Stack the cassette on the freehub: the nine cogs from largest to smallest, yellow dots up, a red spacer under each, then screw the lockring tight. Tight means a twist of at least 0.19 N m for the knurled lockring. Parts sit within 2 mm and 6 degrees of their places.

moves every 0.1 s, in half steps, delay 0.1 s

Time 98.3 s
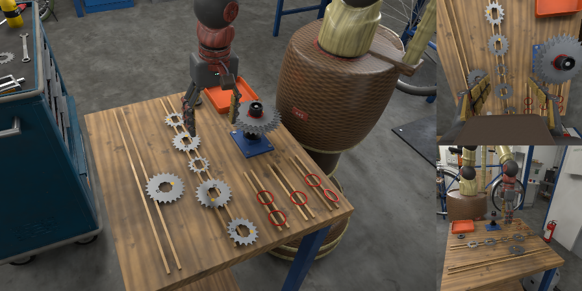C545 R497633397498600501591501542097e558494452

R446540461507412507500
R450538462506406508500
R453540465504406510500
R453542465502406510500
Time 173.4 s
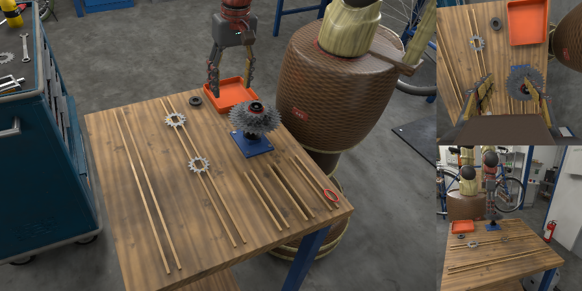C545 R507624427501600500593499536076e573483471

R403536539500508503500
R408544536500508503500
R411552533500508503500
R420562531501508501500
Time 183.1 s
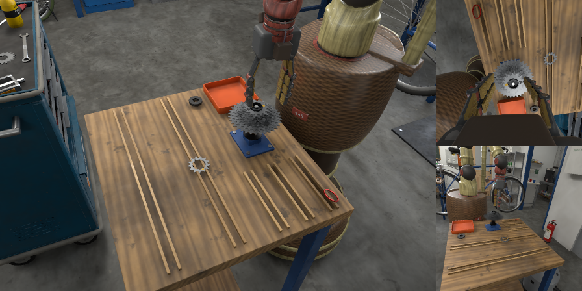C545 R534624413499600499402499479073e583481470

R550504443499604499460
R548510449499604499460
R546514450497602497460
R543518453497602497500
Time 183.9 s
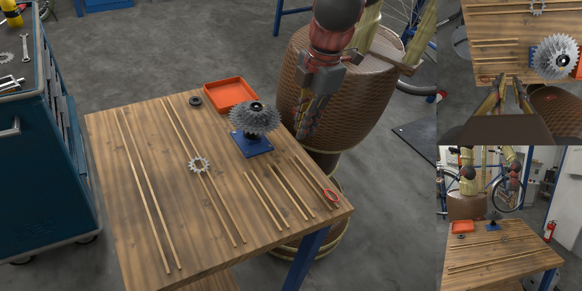C545 R552629390499600501468499595016e585485457

R539534454497602500500
R541542456497602500500
R539548457497602500500
R532558464499594499500
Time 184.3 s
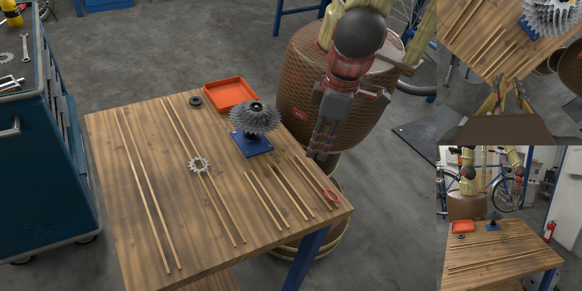C545 R560636380499600501538499592016e585489447

R527560473499584499500
R520558483497566500500
R513550490497550500500
R507534496497532500500
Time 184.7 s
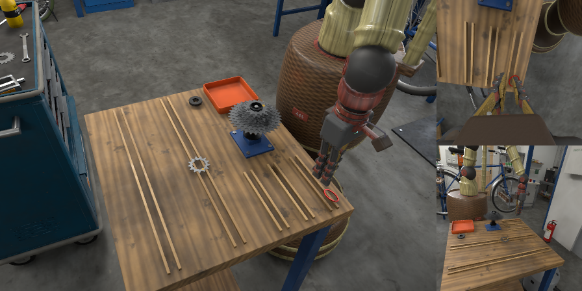C545 R566649374500600502583499555016e585496436

R503520500497518500500
R500506503497508500500
hold
R500498503
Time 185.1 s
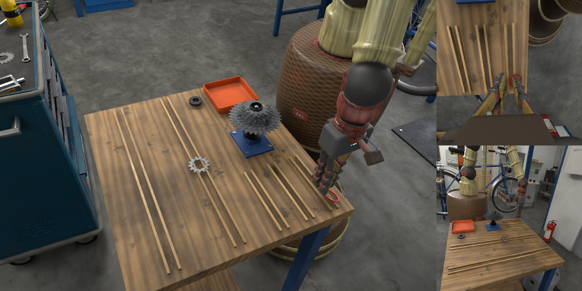C545 R567654373500600501591500541016e584499433

hold
hold
hold
R504500496
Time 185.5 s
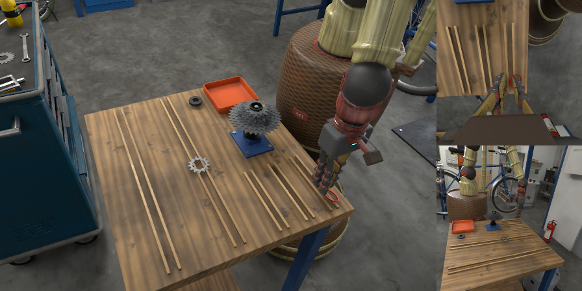C545 R567655373500600500591500541016e584500433

R507506490500502500500
R508512486
R507516487
R506518491
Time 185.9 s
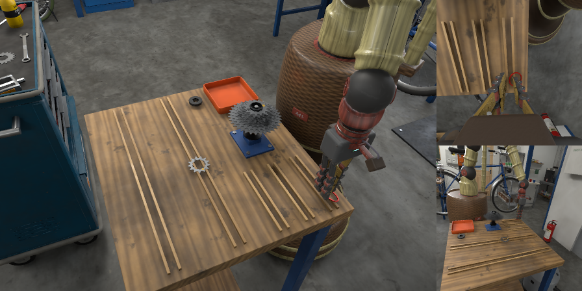C545 R568657370500600501592500540016e584501430

R503518500
R501510501
R499504501
R490500499
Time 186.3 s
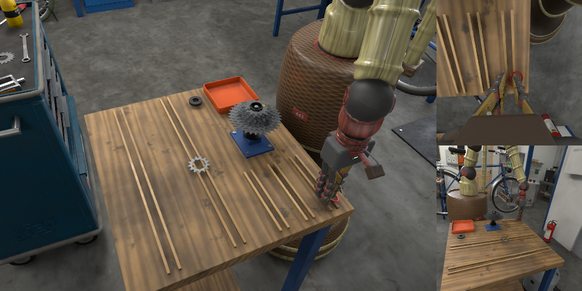C545 R569660369500600501592500540016e584504427

R482500496
R476498493
R476498493
R486494497
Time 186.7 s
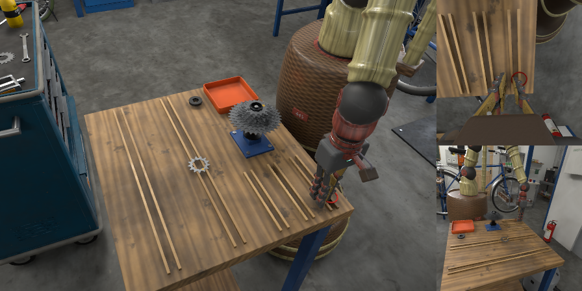C545 R565661368500600501592500540016e582505426

R499492501
R504486504
R504480504500500500537
R507476504
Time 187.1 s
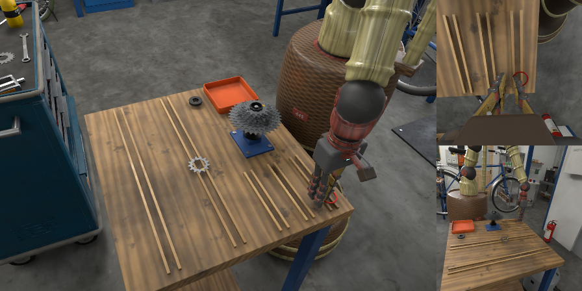C545 R564660368500600501592500540016e582505427

R513478507
R517484511
R517488511
R517492511
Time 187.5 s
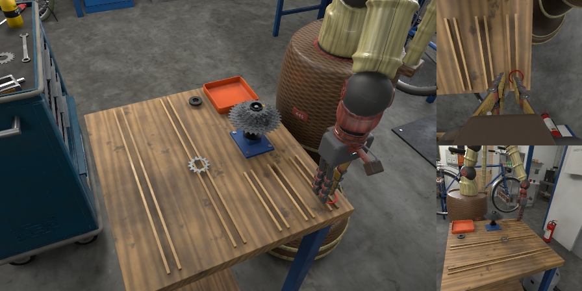C545 R567656369500600501592500540022e584502429

R516496510
R510498507
hold
hold
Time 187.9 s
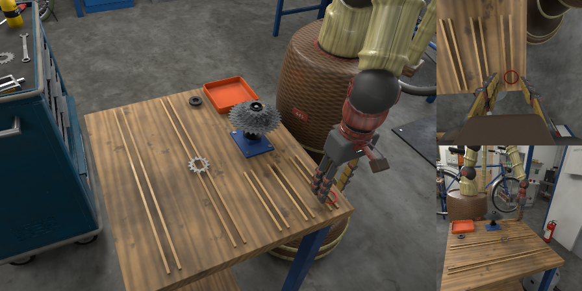C545 R570656370500600501592500540053e585501430

hold
R503508506500500500505
R506520508
R506526508
R503520503499500501481
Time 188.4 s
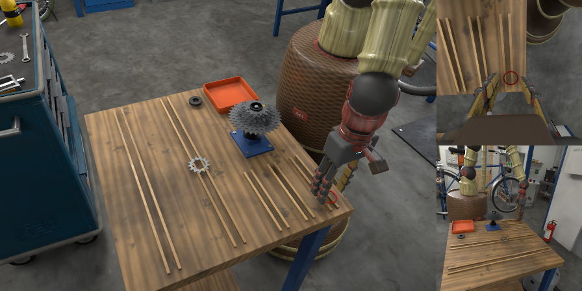C545 R570658370500600501592500540053e585502429

R500512503
R500506503
hold
hold
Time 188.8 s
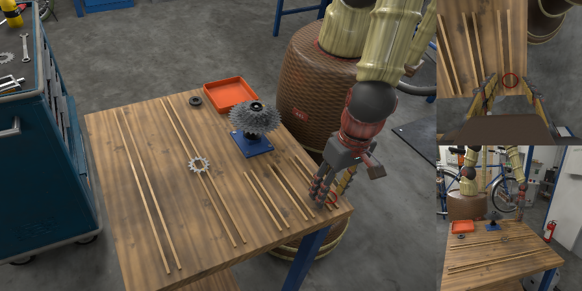C545 R570662371499600501592500540058e585504427

hold
hold
hold
hold
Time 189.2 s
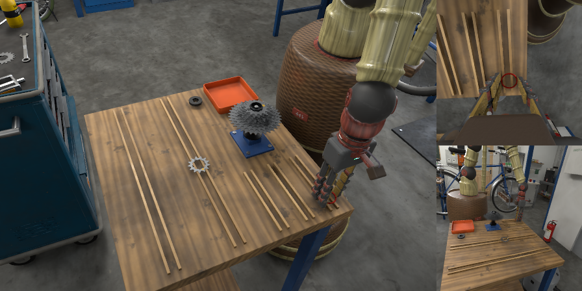C545 R570662371499600501592500540041e585504427

R500484503499500499493
R500470503499500499504
R494442509
R487424519
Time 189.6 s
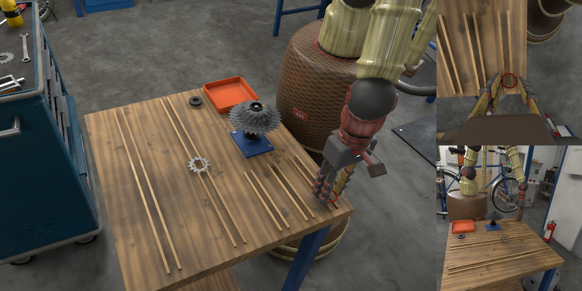C545 R570660370500600500592500540040e585503429

R473410533
R460410550
R447418563
R440428573
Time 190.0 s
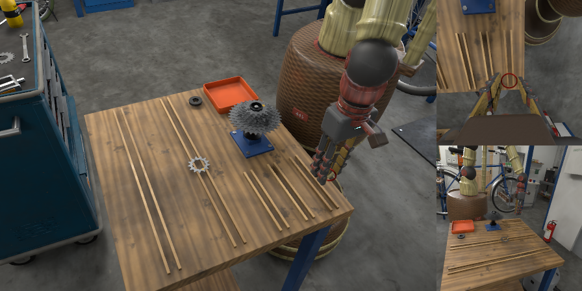C545 R566643376500600499592500540040e585493442

R433440577
R432450579
R430460583504500501500
R429468584
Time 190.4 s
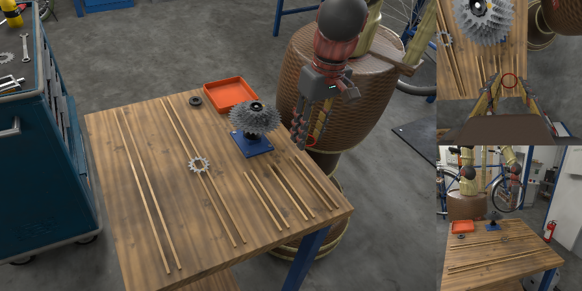C545 R553631391501600499592500540040e584485457

R427474586
R427482586
R434492579
R444502571
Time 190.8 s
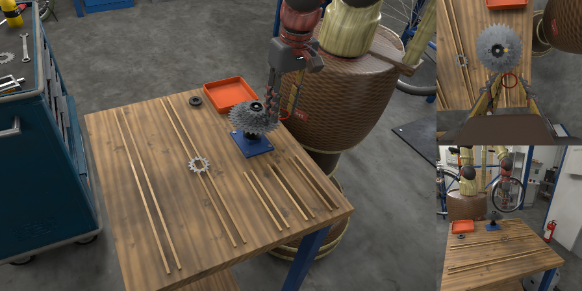C545 R538626407501600500592500540040e583482467

R455510557
R465516541
R480518526
R490516513
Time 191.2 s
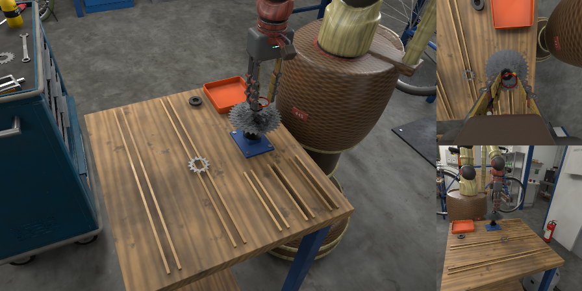C545 R529628419500600500592500540040e580482470

hold
hold
hold
hold
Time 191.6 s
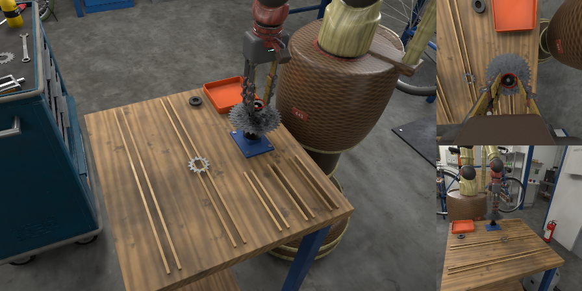C545 R528630420500600501592500540040e579483470

hold
R499498501
R497500500
R499502501
R500506503
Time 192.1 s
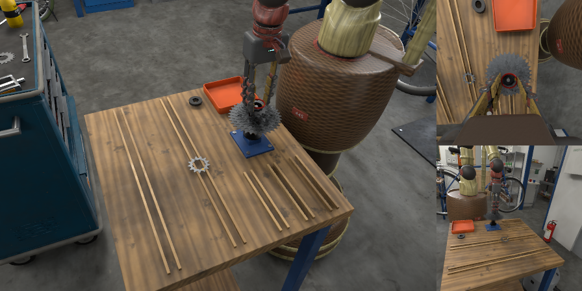C545 R527630420500600501592500540040e578483469

R500506503
R500506503
R500506503
R501506504
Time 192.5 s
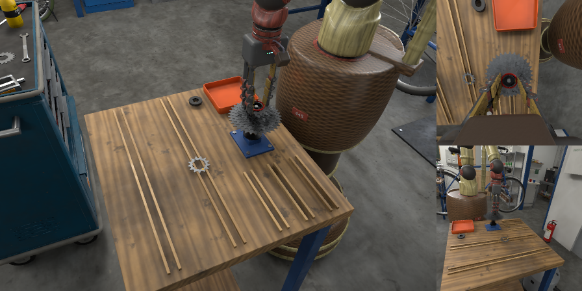C545 R527632420500600501592500540040e577484468

hold
hold
R500498503
hold
R500498503
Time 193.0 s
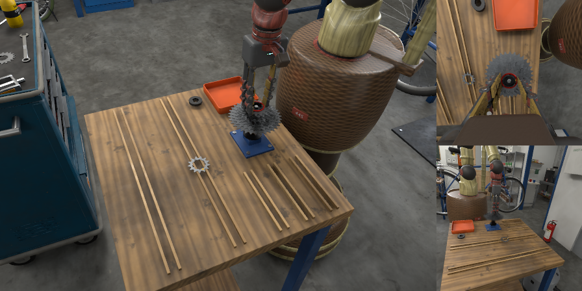C545 R527632420500600501592500540040e577484468

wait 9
R500498503500500500515
R500498503500500500509
hold
hold
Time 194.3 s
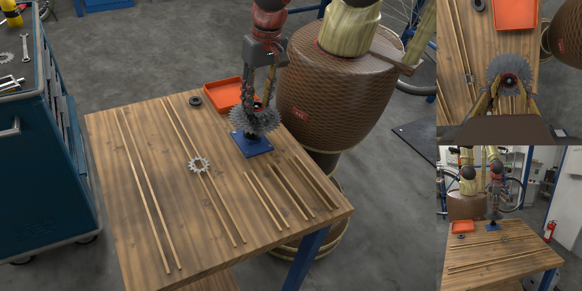C545 R527632420500600501592500540043e577484468

hold
hold
R500496503500500500519
R499486501
R493472499
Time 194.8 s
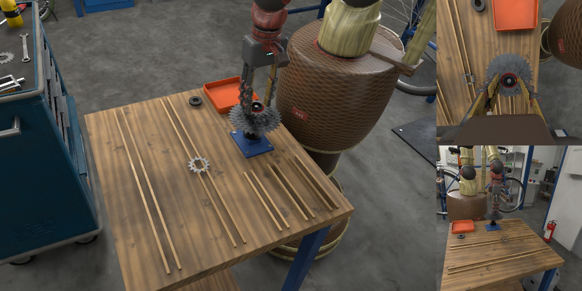C545 R527632420500600501592500540049e577484468

R470462482499502501500
R443464464500504500500
R417480447499508499500
R405500440499510499500
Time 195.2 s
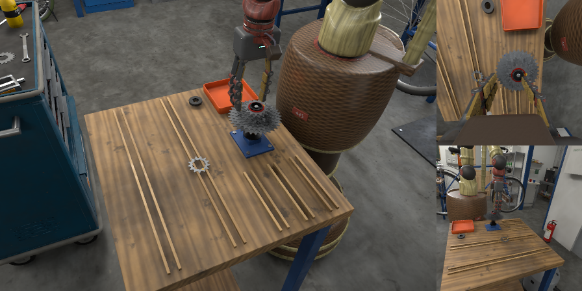C545 R520625415500600501592500538066e576483468

R405522440500510500500
R413538443500510503500
R426560450499510501500
R436574457499510501500
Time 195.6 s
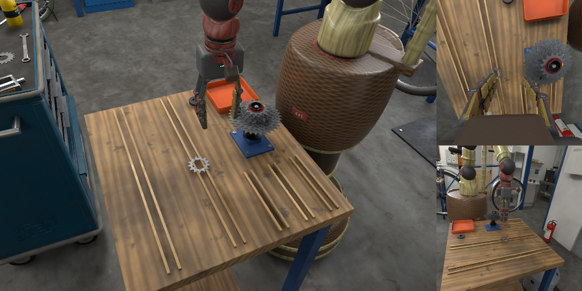C545 R500631402501600501595499531068e561491456

R452584469499510501500
R466584481499508504500
R483574492497506503500
R494558497
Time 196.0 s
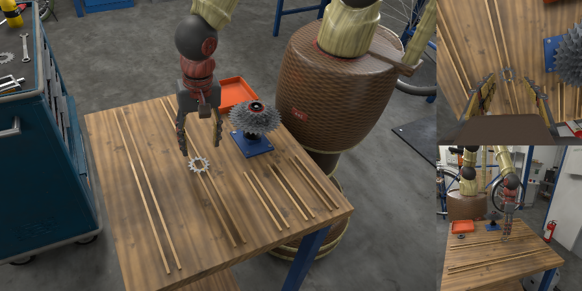C545 R491649396501600502597499525068e548503445

R500538500
R500522500
R500510503
hold
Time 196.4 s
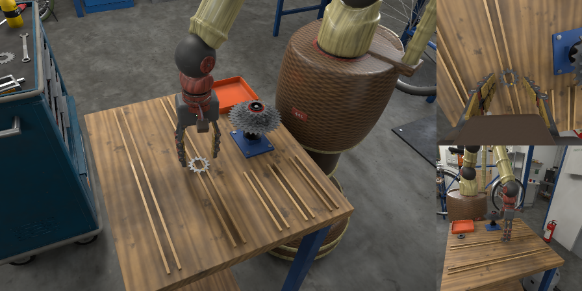C545 R490656395501600501597499525068e544509442

hold
hold
R501506499500502500500
R501516496
R500522497
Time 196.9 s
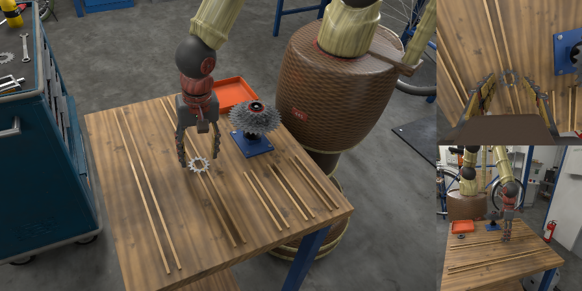C545 R490657395500600500597500524068e544509442

R500518500500500500481
R501512504
R503504503499500501500
R501500501
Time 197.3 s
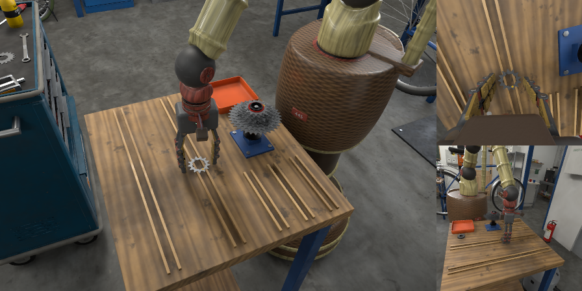C545 R490662394501600501597499524068e542512440

hold
hold
hold
R500496503
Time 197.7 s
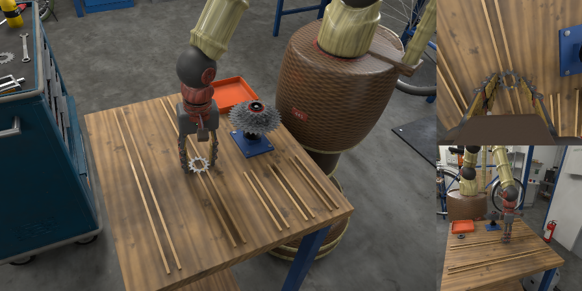C545 R490662394500600500597500524056e542512440

hold
hold
hold
R501486501
R501470501500498500500
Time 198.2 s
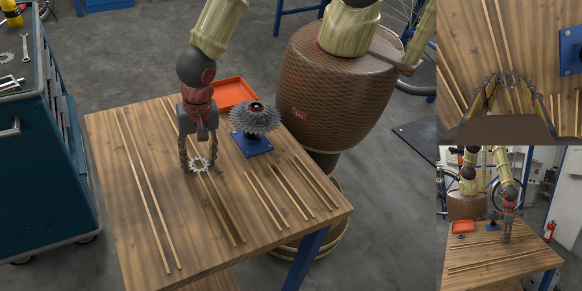C545 R490662394500600500597500524056e542512440

R501442501500490500500
R506420506500478500500
R513400510500460500500
R523394517501444499500
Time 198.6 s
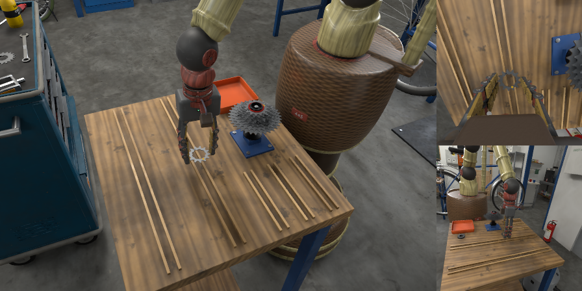C545 R491650395499600500594501534056e546506444

R536398526501430499500
R548408536501424499500
R564424546501420499500
R577440553501418499500
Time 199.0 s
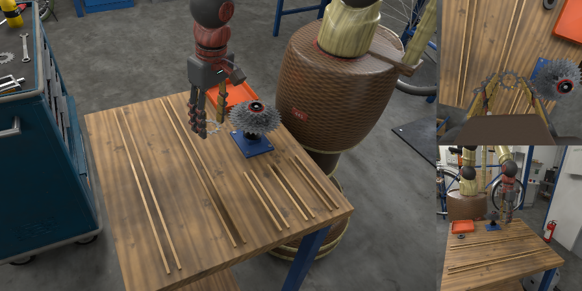C545 R499630400499600500567501574056e558494453

R587464560501420499500
R587484560501426499500
R581502557503438497500
R570514549501450499500
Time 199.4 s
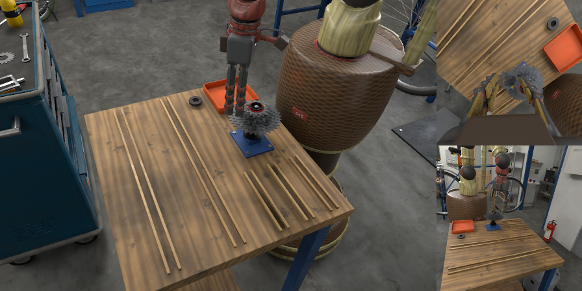C545 R516624411498600499519501598056e572485465

R554520539501464499500
R541522529501476499500
R524518518501486499500
R511512511500492500500
